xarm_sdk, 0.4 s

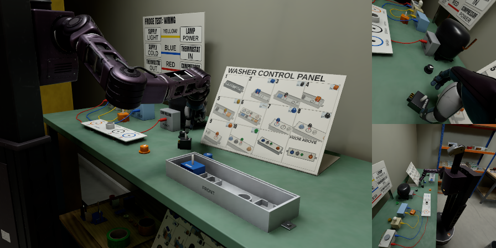R 278 -405 73, -10 11 -99, 90 43 -5, 49, tips 13 9 104, 20 71 106, 5 70 105, -8 34 55, -18 32 50. Base. Camera -641 -969 380, 82 51 -26, 53 -85 0
arm.set_servo_cartesian([278.1, -405.3, 72.6, -177.3, -8.2, 115.0])
arm.set_gripper_position(521)
arm.move_thumb(12.7, 8.7, 104.2)
arm.move_index(19.6, 70.9, 105.6)
arm.move_middle(5.2, 70.4, 105.2)
arm.move_ring(-8.4, 33.6, 55.5)
arm.move_little(-17.8, 32.5, 49.8)
base.move(0.0, 0.0, 0.0)

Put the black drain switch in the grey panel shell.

arm.set_servo_cartesian([274.5, -399.1, 33.3, -177.9, -7.7, 115.3])
arm.set_gripper_position(334)
arm.move_thumb(12.2, 11.0, 104.5)
arm.move_index(19.6, 67.3, 105.2)
arm.move_middle(5.2, 67.6, 105.1)
arm.move_ring(-8.4, 33.8, 55.5)
arm.move_little(-18.0, 33.1, 50.2)
base.move(0.1, -0.1, 0.0)
